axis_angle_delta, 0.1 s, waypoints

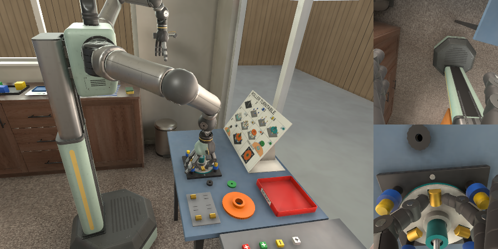R 450 -358 41, 0 0 -100, -98 18 0, 16, tips 0 -18 144, 23 81 145, 0 15 146, -23 78 145. L 421 269 415, 0 0 -100, 0 -100 0, 126, tips 0 76 145, 23 -74 147, 0 -74 147, -23 -74 147. Base. Camera 91 -1064 696, 31 82 -48, 94 -34 4

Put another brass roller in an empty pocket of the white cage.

right position: -0.1 -0.7 2.1; rotation: 0.05 -0.98 -0.20 0.3; gripper: 2.3; thumb: 0.0 -0.4 0.0; index: 0.0 0.7 -0.4; middle: 0.0 0.3 0.0; ring: 0.0 0.3 -0.2
left position: 0.0 0.0 0.0; rotation: -0.13 -0.96 0.25 0.1
base: 0.0 0.0 0.0
